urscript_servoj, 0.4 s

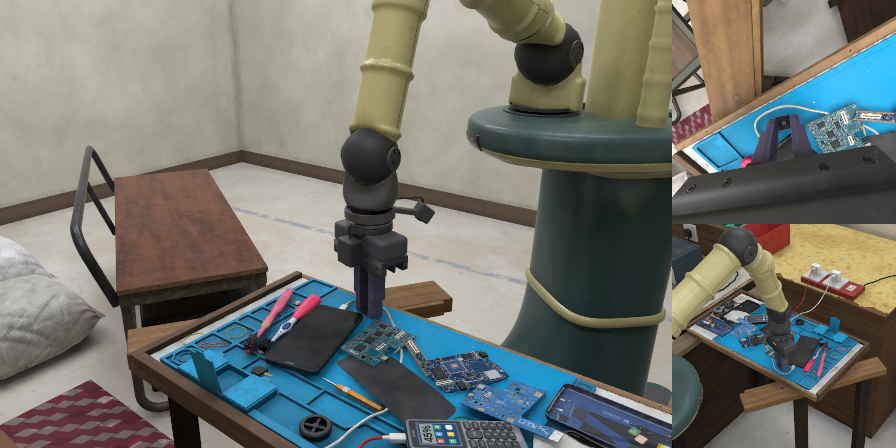R joints -36 58 5 102 -10 20 20, 438 317 17, 0 1 -100, -48 88 1, 18. Torso joints 655. Camera 554 1034 419, -9 -93 -35, -100 10 -1
servoj([-0.6339, 1.0126, 0.0846, 1.7765, -0.1777, 0.3547, 0.3416])
rq_move(213)
set_torso([0.655])

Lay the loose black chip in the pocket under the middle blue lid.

servoj([-0.6206, 0.9410, 0.1039, 1.7369, -0.1632, 0.4662, 0.3330])
rq_move(224)
